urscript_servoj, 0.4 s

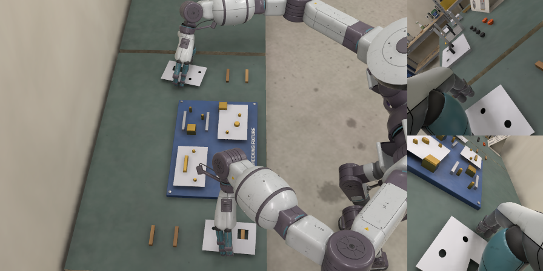R joints 119 50 -76 70 113 -72 -64, 885 -334 874, 10 -1 -100, 22 97 2, 119, tips 21 -14 152, 30 130 154, 6 130 154. L joints 148 57 -114 111 78 -113 134, 677 395 895, -11 1 -99, -4 -100 -1, 119, tips 22 14 152, 30 -130 153, 6 -130 155. Torso joints 281. Base. Camera 652 1089 2342, 7 -60 -80, -100 -7 -4
servoj([2.0755, 0.8773, -1.3341, 1.2197, 1.9777, -1.2589, -1.1084]) # right
rq_move(0) # right
set_thumb([0.021, -0.014, 0.152]) # right
set_index([0.030, 0.130, 0.154]) # right
set_middle([0.006, 0.130, 0.154]) # right
servoj([2.5766, 0.9924, -1.9813, 1.9372, 1.3545, -1.9688, 2.3390]) # left
rq_move(0) # left
set_thumb([0.022, 0.014, 0.152]) # left
set_index([0.030, -0.130, 0.153]) # left
set_middle([0.006, -0.130, 0.155]) # left
set_torso([0.281])
set_base([0.000, 0.000, 0.0000])

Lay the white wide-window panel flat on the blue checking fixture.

servoj([2.0670, 0.8737, -1.3318, 1.2123, 1.9764, -1.2571, -1.1184]) # right
rq_move(20) # right
set_thumb([0.022, -0.006, 0.153]) # right
set_index([0.030, 0.121, 0.154]) # right
set_middle([0.006, 0.123, 0.154]) # right
set_index([0.030, -0.130, 0.154]) # left
set_middle([0.006, -0.131, 0.154]) # left
set_base([0.000, 0.000, 0.0002])
